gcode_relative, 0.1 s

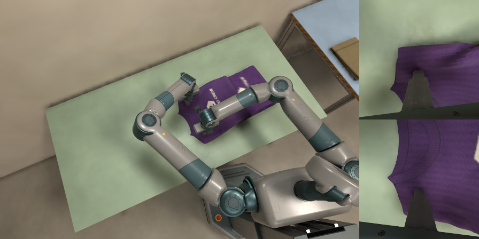R 435 235 27, 0 0 -100, 23 -97 0, 0. L 636 294 27, 0 0 -100, 22 -97 0, 0. Base. Camera 119 401 1234, 33 -3 -94, -19 -98 -3

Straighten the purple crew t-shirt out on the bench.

T1 G91 G1 X-1.2 Y0.1 Z1.9 A0.1 B-0.1 C-1.0 S14.0
T2 G91 G1 X0.0 Y-0.3 Z2.4 A0.1 B0.1 C-1.5 S14.0
